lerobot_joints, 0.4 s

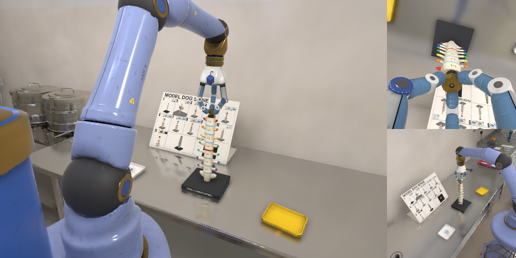R joints 9 26 -18 76 8 80 -82, 524 -181 305, 0 0 -100, 58 82 0, 21, tips 0 -18 146, 16 9 146, -16 11 145. Torso joints 531. Base. Camera -270 -190 525, 93 8 -35, 10 -99 4
{"j1.pos": 8.8, "j2.pos": 25.6, "j3.pos": -18.4, "j4.pos": 76.2, "j5.pos": 8.0, "j6.pos": 79.5, "j7.pos": -81.7, "grip.pos": 15, "thumb_x.pos": 0.0, "thumb_y.pos": -17.7, "thumb_z.pos": 145.8, "index_x.pos": 16.2, "index_y.pos": 8.9, "index_z.pos": 146.1, "middle_x.pos": -15.7, "middle_y.pos": 10.6, "middle_z.pos": 145.4, "t1.pos": 530.7, "forward.pos": 0.0, "left.pos": 0.0, "turn_left.pos": 0.0}

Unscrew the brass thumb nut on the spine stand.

{"j1.pos": 14.8, "j2.pos": 25.3, "j3.pos": -9.9, "j4.pos": 75.6, "j5.pos": 4.2, "j6.pos": 79.5, "j7.pos": -122.1, "grip.pos": 4, "thumb_x.pos": 1.0, "thumb_y.pos": 2.6, "thumb_z.pos": 135.0, "index_x.pos": -9.4, "index_y.pos": -6.4, "index_z.pos": 129.0, "middle_x.pos": 5.5, "middle_y.pos": -1.6, "middle_z.pos": 132.3, "t1.pos": 530.8, "forward.pos": 0.0, "left.pos": 0.0, "turn_left.pos": 0.0}
